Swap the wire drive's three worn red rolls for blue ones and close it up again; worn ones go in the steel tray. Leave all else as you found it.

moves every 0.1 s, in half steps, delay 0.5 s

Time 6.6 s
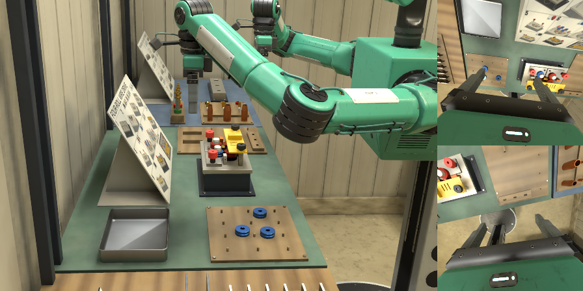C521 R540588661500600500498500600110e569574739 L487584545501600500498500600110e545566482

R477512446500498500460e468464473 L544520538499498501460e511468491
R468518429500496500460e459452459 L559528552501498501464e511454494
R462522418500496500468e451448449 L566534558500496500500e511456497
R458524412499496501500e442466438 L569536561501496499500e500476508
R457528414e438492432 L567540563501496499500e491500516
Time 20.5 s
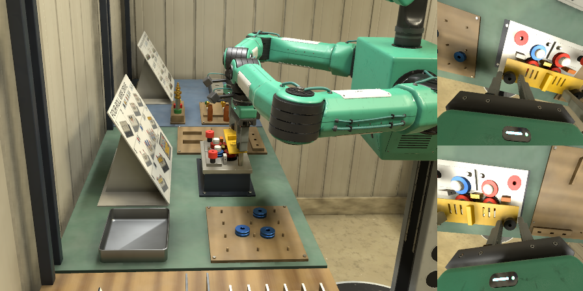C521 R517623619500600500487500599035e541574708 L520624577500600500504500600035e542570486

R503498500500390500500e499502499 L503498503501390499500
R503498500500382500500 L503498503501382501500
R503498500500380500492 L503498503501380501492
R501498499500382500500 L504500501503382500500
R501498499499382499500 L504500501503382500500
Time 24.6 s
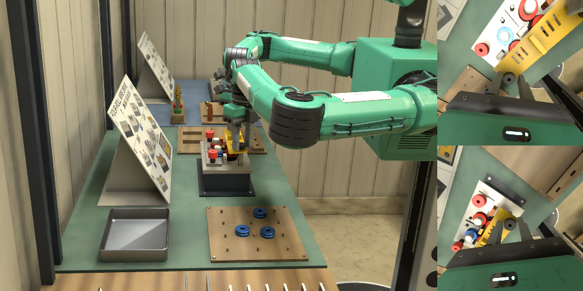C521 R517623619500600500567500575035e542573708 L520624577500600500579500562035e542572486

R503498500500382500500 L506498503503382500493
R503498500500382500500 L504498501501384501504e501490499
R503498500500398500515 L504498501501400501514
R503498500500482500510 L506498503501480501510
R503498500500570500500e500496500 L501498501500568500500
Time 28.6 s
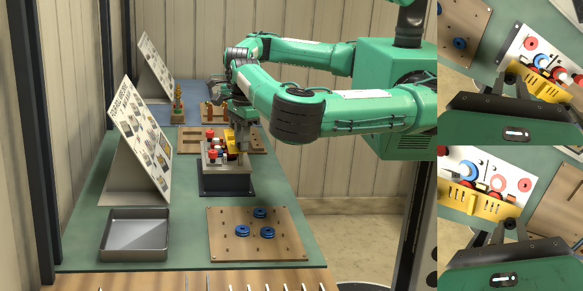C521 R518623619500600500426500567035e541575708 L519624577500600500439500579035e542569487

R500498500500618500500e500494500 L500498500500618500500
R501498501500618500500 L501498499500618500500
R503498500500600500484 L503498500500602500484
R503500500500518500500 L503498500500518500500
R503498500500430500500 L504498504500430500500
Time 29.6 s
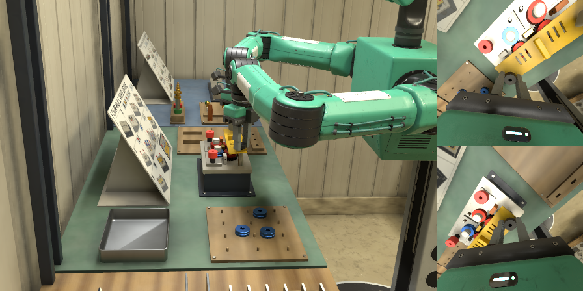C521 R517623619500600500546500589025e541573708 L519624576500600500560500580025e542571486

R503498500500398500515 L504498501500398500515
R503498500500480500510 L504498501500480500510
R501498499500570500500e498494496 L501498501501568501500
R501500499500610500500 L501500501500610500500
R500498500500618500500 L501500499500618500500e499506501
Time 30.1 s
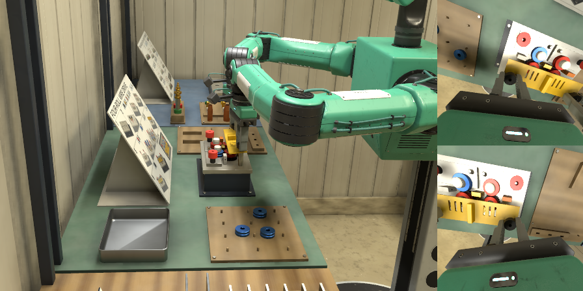C521 R517623619500600500441500581025e541575708 L519624576500600500456500590025e542569487

R501498501500618500500 L501498499500618500500
R503500500500618500500 L503498500500618500500
R503500500500618500500 L503500500500616500500
R503498500500602500484 L501498499499600501484
R503498500500518500500 L503498500499520501500
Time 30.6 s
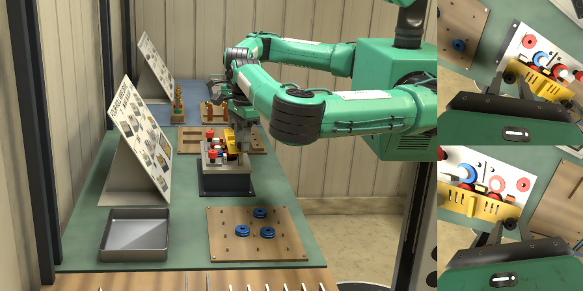C521 R517623619500600500465500594035e541573708 L520624577500600500482500598035e542570487

R503498500500430500500 L506498503500432500500e499490504
R503498500500390500500e499504499 L506498503500390500500
R503498500500380500492 L504498501501380499492
R503498500500380500500 L504498501501380499500
R503498500500382500500 L504498501500380500500
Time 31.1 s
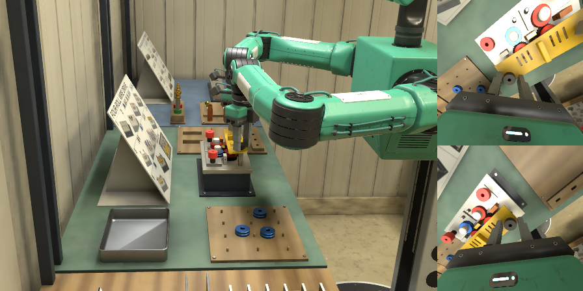C521 R517623619500600500558500581026e541573708 L519624576500600500571500571025e542572486

R503498500500384500500e500500500 L504498501501380501500
R503498500500400500515 L504498501501398501514e501496499
R503498500500480500510 L504498501501480499510
R503498500500568500500 L504498501500568500500
R503500500500610500500 L503500500500610500500
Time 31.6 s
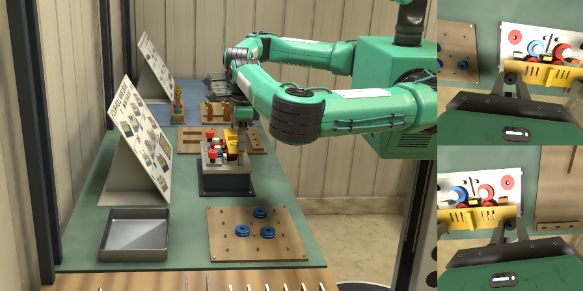C521 R517623619500600500460500592025e541575708 L519624576500600500477500597025e542569487

R500500500500618500500 L500498500500618500500
R500500500500618500500 L500498500500618500500e499506501
R503498500500618500500 L503498500500616500500
R503496500500618500500 L503498500500616500500
R503498500500610500500 L503498500499610501500
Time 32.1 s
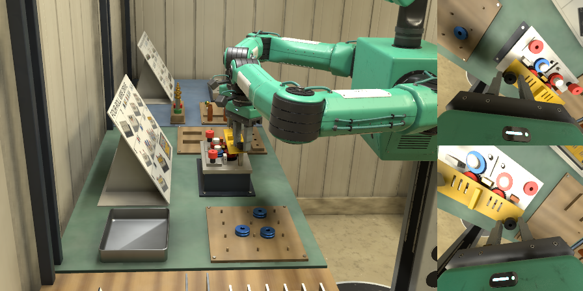C521 R518623619500600500445500584035e541574708 L520624577500600500461500592035e542570487

R501498501500568500500e500496500 L501498499499568501500
R503498500500524500500 L503498500500524500500
hold
R501500499
R500498500500490500484 L501498499500492500484
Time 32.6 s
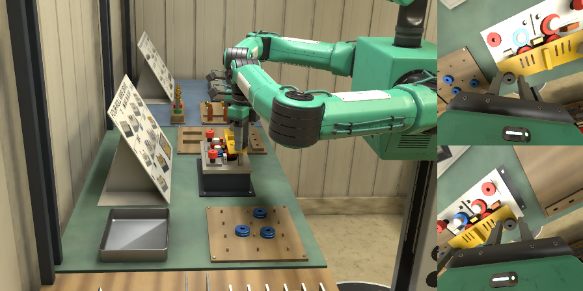C521 R518623619500600500551500586035e541573708 L520624577500600500564500576035e542572486

R503498500500450500500 L500498500500450500500
R503498500499406501500 L503498503500406500500
R503498500499386501500 L504498501500386500500
R503498500499382501500 L504498501500382500500
R503498500500382500492e499502499 L504498501500382500492e500492500
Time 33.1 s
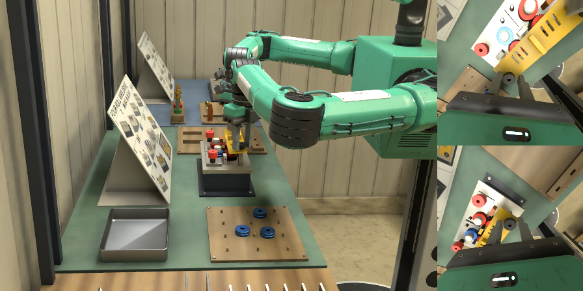C521 R517623619500600500567500575035e541573708 L520624577500600500578500562035e542572486

R503498500500382500500 L504498501501382501500
R503498500500382500500 L504500501501382501500
R503498500500400500514 L504500501501398501514
R503498500500482500509 L504500501500480500510
R503498500500568500500e500494500 L504498501500570500500
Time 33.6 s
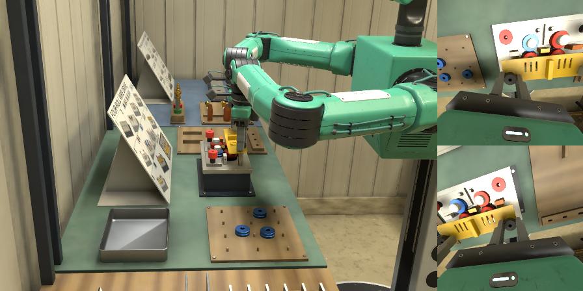C521 R517623619500600500481500598025e541574708 L519624576500600500499500600025e542571486

R503498500500610500500 L501498501500610500500
R503498500500618500500 L501498499500618500500e500500500
R503498500500618500500 L501498499500618500500
R501498501500618500500 L503498500500618500500
R501500501500618500500 L501498501500618500500
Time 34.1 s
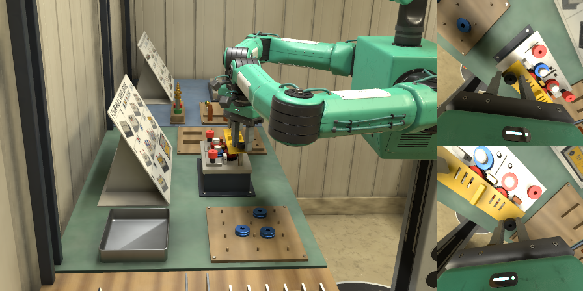C521 R517623619500600500429500570025e541574708 L520624577500600499442501581035e542571487

R501498499500602500485 L500498500500600500484
R501498499500518500500e498496496 L503500500500518500500
R503498500500430500500 L504498501500432500500e499498501
R503498500500390500500 L506498503500390500500
R503498500499382501492 L506500503500380500500e499494501
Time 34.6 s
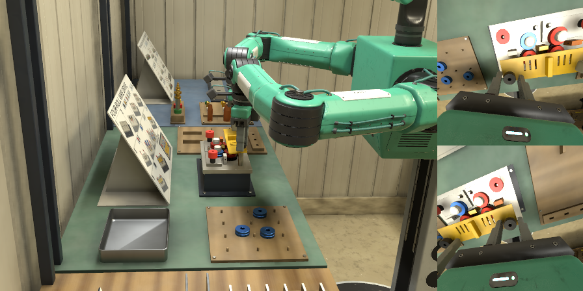C521 R517623619500600500531500595034e541574708 L520624577500600500547500588035e542572486

R503498500499380501500 L506500503501380499493
R503498500500382500500 L506500503501380499504
R503498500500382500500 L506500503500380500500e500492500
R503498500497398500515 L506500503501396501514
R503498500499480499509 L506500503503478500510
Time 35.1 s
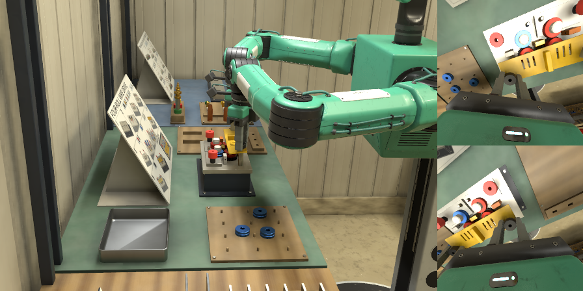C521 R517623619500600500504500600026e541573708 L519624576500600500522500598025e542571486

R501498499500570500500 L503498500500568500500
R501500499501610501500 L501498499500608500500
R503500500500618500500e500496500 L500498500500616500500
R503498500500618500500 L501498499500618500500
R501498501500618500500 L503498500500618500500
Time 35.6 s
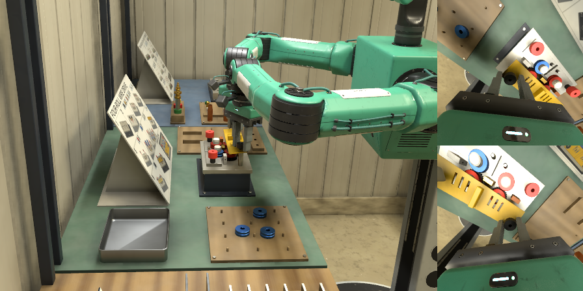C521 R518623619500600500420500560041e541575708 L520624577500600500432500573039e542570486

R503500500500618500500 L503500500499618501500
R501498499500602500484e500496500 L501498501499602501484
R503498500500518500500 L503498500500520500500e499498504
R503496500500430500500 L506498503501430499500
R503496500500390500500 L506498503500388500500
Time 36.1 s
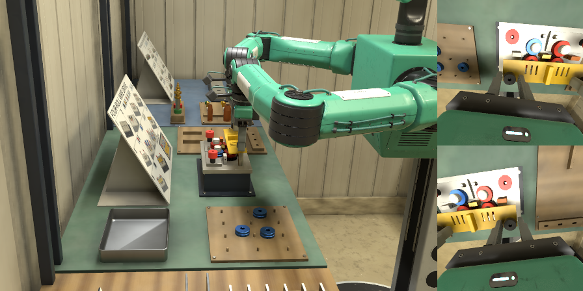C521 R518623619500600500509500600035e541574708 L520624577500600500526500597035e542572486

R503496500500382500492 L506498503500382500493
R501496499500382500500 L506498503501380499500e500494500
R501498499500382500500e499498499 L506498503503380500504
R501498499499382501500 L506498503503380500500
R501498499499398501514 L506498503503396500514
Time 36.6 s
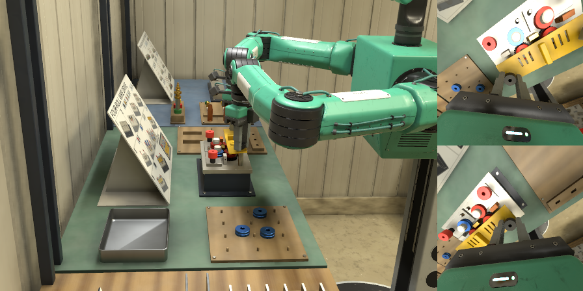C521 R518623619500600500526500597025e541574708 L519624576500600500542500591025e542571487

R501498499500480500510 L506498503501480499510
R503498500500570500500 L503498500500568500500
R503498500500610500500 L500498500500608500500
R501498501500618500500 L500498500500616500500
R501498501500618500500e500494500 L501498499500618500500e500502500
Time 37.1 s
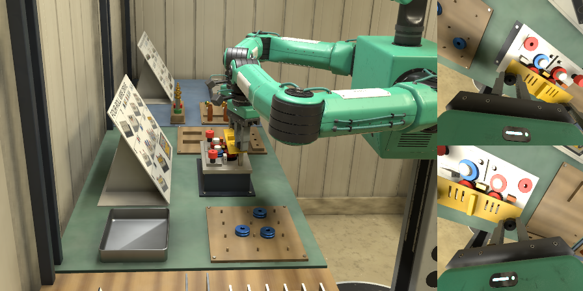C521 R517623619500600500426500567026e541574708 L520624577500600500439500579036e542570487

R503498500500618500500 L503500500500618500500
R501498499500618500500 L503498500500618500500
R501500499500602500484 L503498500500602500484
R503498500500518500500 L501498499500520500500
R503498500500430500500 L506498503500432500500
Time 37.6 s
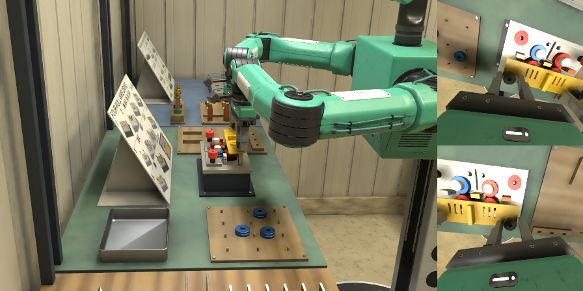C521 R517623619500600500487500599035e541574708 L520624577500600500504500600035e542571486

R503498500499390501500e499500499 L506498503500390500500e499494504
R503498500499382501493 L504500501500380500493
R503498500500380500504 L504500501500380500500
R503498500500382500500 L504500501501382501504
R503498500500384500500 L504500501501380501500e500490503
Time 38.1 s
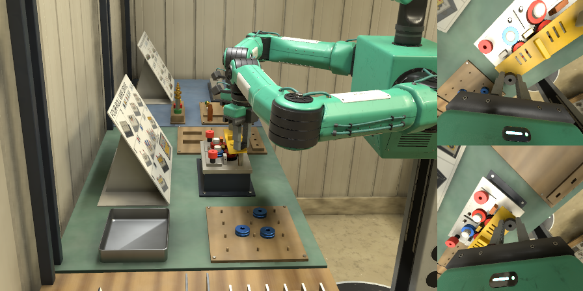C521 R517623619500600500546500589025e541574708 L519624576500600500561500580025e542572486

R503498500500398500514e499502499 L504500501500396500515
R503498500500480500510 L504500501500480500510
R501498499500570500500 L501498501500568500500
R501500499500610500500 L503500500500610500500
R500498500500618500500e501494501 L501498499500618500500
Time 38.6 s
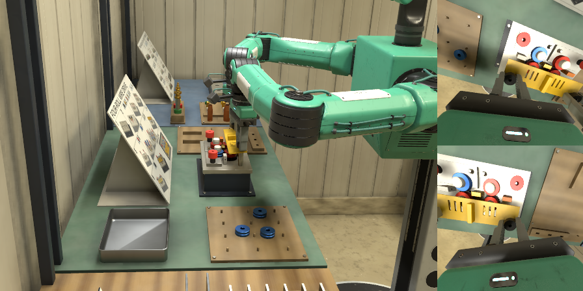C521 R517623619500600500441500581025e541575708 L519624576500600500456500590025e542570486

R501498501500618500500 L501498499500618500505
R503498500500618500500 L503496500500616500500
R503498500500618500500 L503498500500616500500
R503498500500602500475 L503500500500602500475
R503496500500518500500 L500498500500520500500
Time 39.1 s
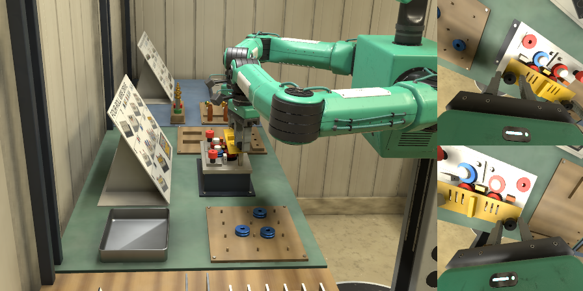C521 R517623619500600500465500594035e541574708 L520624577500600500482500598038e542571486

R503496500500430500500e498496496 L504494504500430500500e497494506
R503494500500390500500 L503494503500388500500
R503494500499382501500 L503494503500382500500
R503494500499382501500 L503494503500380500500e499492501
R501492499500382500500 L503492503501380501500
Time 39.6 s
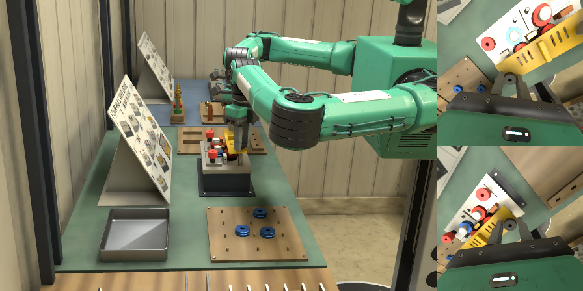C521 R517623619500600500558500581025e541574708 L519624576500600500571500570025e542572486

R501490499499382501500 L503490503501382501500
R501490499499390501500 L504490501501390501500
R503488500499432501500 L504488501501432501500e500488503
R503488500499476501500 L504488501500476500500e499492504
Le500494500
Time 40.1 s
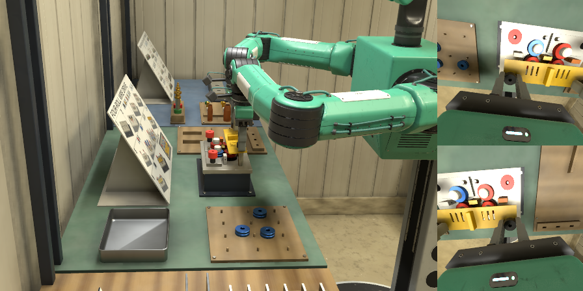C521 R517623619500600500460500592025e541574708 L520624577500600500476500597025e542570486

R503498500
hold
R503500500500508500514 L504490501501510501514
R503504500500550500510e498498496 L504494501500550500510
R503508500500594500500 L503500500500594500500
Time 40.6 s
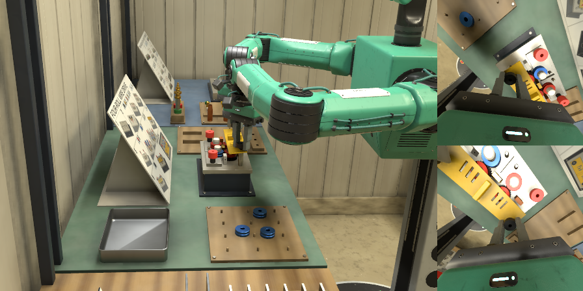C521 R517621619500600500413500550025e541574708 L519624577500600500423500564025e542569487

R501506501500614500500 L501506499500614500500
R500502500500618500500 L501502499500618500500
R501498499500618500500e498494496 L501498499500618500500
R503498500500616500500 L503498500499618501500e499504501
R503496500500616500500 L503500500499616501500
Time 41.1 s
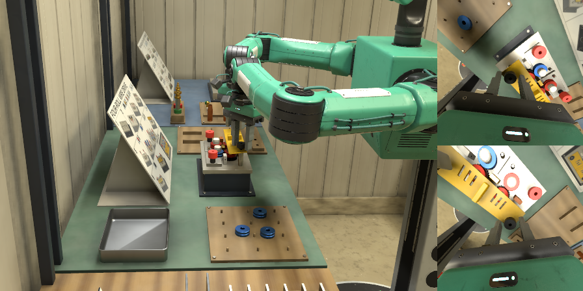C521 R518622619500600500429500570035e541574708 L520623577500600500442500581035e542570486

R503498500500602500475 L501500501497600500475
R503498500500520500500 L503498500499520499500
R501496501500430500500 L503494500500432500500e500492500
R501494501499390501500 L506494503501390501500
R503494500500380500500 L504494501501380501500
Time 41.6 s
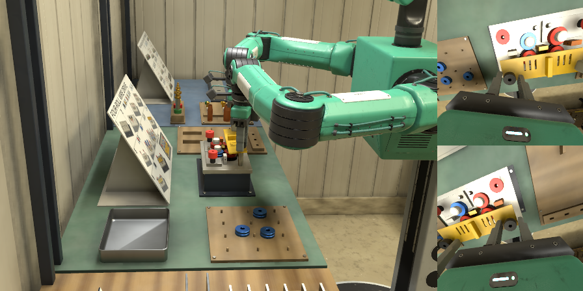C521 R517623619500600500531500595035e541573708 L520624577500600501547500588035e542572486

R503494500500380500500 L504494501500380500500
R503494500500380500500 L504494501501380499500e500494500
R503492500500378500500 L504494501501382501500
R503494500500388500500 L504494501501390501500
R503496500500432500500 L504496501500432500500
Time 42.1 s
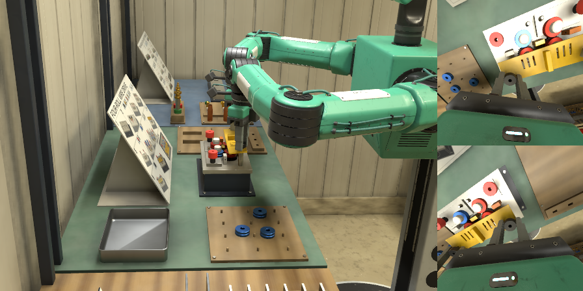C521 R517623619500600500505500600026e541574708 L519624577500600500522500598025e542571486

R503498500500476500500 L504496501501476499500
hold
hold
R504480501 L504482501
R507464504500502500500 L507468498500502500500
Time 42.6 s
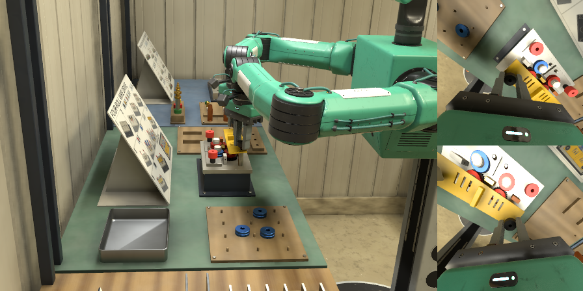C521 R517622619500600500415500553025e541575708 L519623577500600500426500567025e542569487

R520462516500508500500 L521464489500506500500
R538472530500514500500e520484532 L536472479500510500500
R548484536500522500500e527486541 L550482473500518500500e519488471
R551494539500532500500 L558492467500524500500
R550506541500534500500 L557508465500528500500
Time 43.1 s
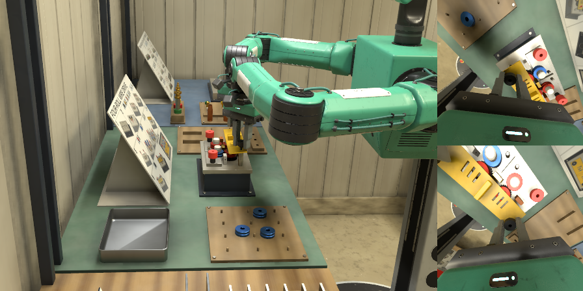C521 R518619619500600500413500550025e541573708 L520620577500600500423500564025e542568486

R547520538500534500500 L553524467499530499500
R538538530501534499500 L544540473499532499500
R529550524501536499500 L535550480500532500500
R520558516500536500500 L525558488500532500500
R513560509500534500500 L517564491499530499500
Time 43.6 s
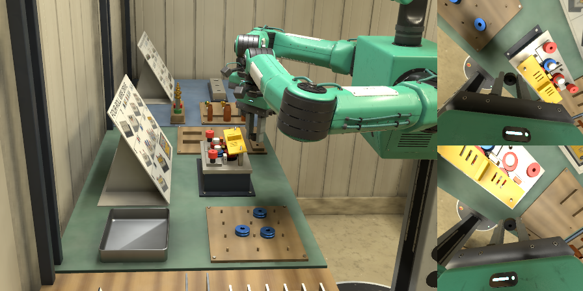C521 R528615628500600500425500566025e549571719 L531616570499600501434499575026e548566477

R507562504500534500500 L510568495500530500500
R504564501500534500500 L504568498500530500500e501534499
R504564501500534500500 L503566500500530500500e499528504
R503564500500534500500 L503562500500528500500
R503560500500532500500e501528499 L503556500500524500500
